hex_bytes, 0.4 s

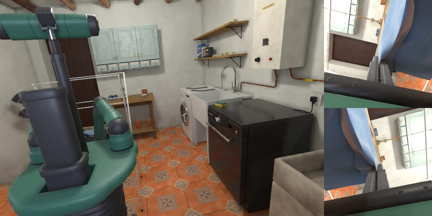R -557 517 1307, -14 -1 99, 0 -100 -1, 2. L -753 518 1279, -14 0 99, 0 100 0, 2. Base. Camera 1340, -3 27 96, 99 10 0

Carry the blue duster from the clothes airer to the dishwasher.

7F78117EA800800800FFF80C7E87F1800800800FFF800800800
